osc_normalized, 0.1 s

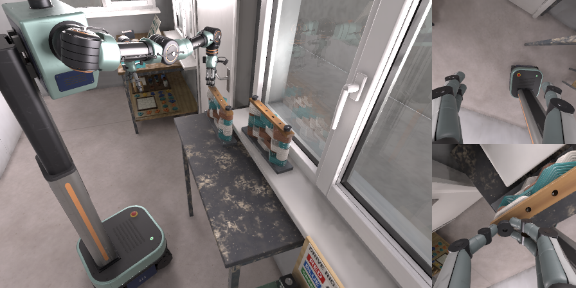R 679 -77 204, -1 0 -100, -82 -58 1, 19, tips 0 -18 145, 12 17 146, -12 18 146. L 424 327 123, 0 0 -100, 0 -100 0, 126, tips 0 75 145, 12 -74 147, -12 -74 147. Base. Camera -111 -1030 782, 51 59 -62, 76 -65 0

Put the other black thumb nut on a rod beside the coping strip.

[0.000, 0.000, 0.000, 0.000, 0.000, 0.000, 0.62, 0.000, 0.000, 0.000, 0.000, 0.015, 0.001, 0.000, 0.015, 0.002, 0.000, 0.000, 0.000, 0.000, 0.000, 0.000, -1.00, 0.000, 0.000, 0.000, 0.000, 0.000, 0.000, 0.000, 0.000, 0.000, 0.000, 0.000, 0.000]
